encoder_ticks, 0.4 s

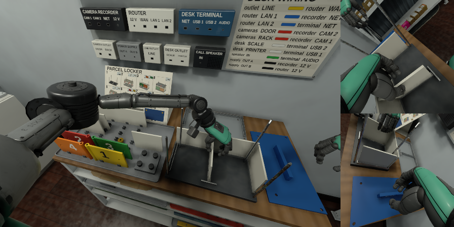R joints 47 80 -53 89 116 -62 -64, 448 -400 192, 0 0 -100, 50 87 0, 25, tips 15 27 124, 21 67 126, 4 67 125, -12 67 122, -27 70 109. L joints 79 23 -96 84 105 -49 -45, 442 -59 138, 0 1 -100, 10 100 1, 25, tips 15 -27 125, 21 -67 126, 4 -67 125, -13 -67 122, -28 -70 109. Torso joints 350. Base. Head 15 40. Camera 97 22 614, 72 20 -67, 27 -96 -1
2587,2964,1440,3059,3371,1337,1322,25,15,27,124,21,67,126,4,67,125,-12,67,122,-27,70,109,2949,2315,956,3002,3242,1488,1531,25,15,-27,125,21,-67,126,4,-67,125,-13,-67,122,-28,-70,109,350,0,0,2048,2223,2503

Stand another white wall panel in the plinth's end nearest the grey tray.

2586,2963,1439,3059,3371,1338,1321,24,15,27,124,21,67,126,4,67,126,-12,67,122,-27,70,109,3007,2333,968,3042,3267,1454,1566,25,15,-27,125,21,-67,126,4,-67,125,-13,-67,122,-28,-70,109,350,0,0,2048,2223,2503
